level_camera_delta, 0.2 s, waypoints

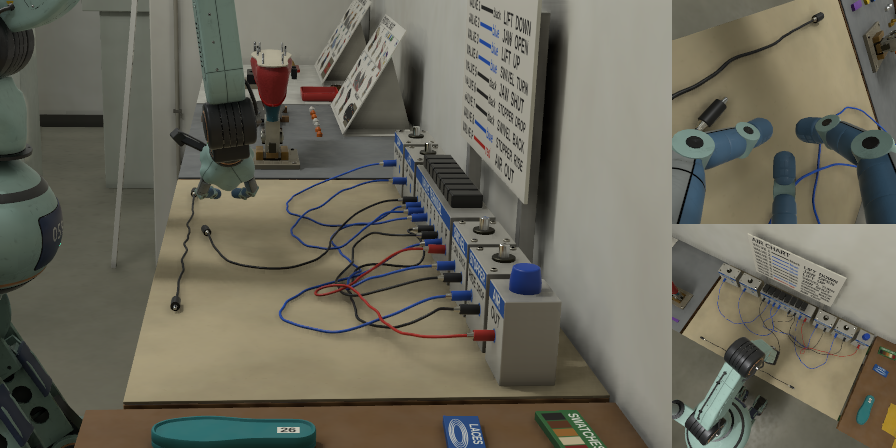R -180 478 1878, -10 60 79, 80 -42 42, 22, tips 0 -18 147, 16 9 146, -17 10 147. Base. Camera 1344, 1 28 96, 100 -2 0

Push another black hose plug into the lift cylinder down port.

R479530496498488502501t500501500i500500500m500499500 B500500500
